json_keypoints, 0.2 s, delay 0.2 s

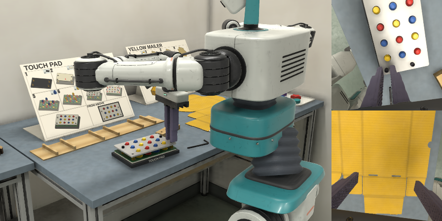R 332 -347 950, 0 0 -100, -97 23 0, 126. L 292 87 879, 0 0 -100, 95 -31 0, 15. Base. Camera -446 1027 1354, 60 -74 -30, -78 -63 0
{"right": {"points": [331.8, -347.1, 1069.6, 402.4, -363.9, 949.4, 260.8, -330.1, 949.7]}, "left": {"points": [291.4, 87.2, 999.1, 308.5, 81.4, 879.1, 274.7, 92.2, 879.0]}, "base": [0.0, 0.0, 0.000]}

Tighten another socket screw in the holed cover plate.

{"left": {"points": [290.9, 87.0, 1000.2, 307.0, 95.5, 880.3, 276.0, 78.3, 880.1]}, "base": [-0.1, 0.0, 0.000]}
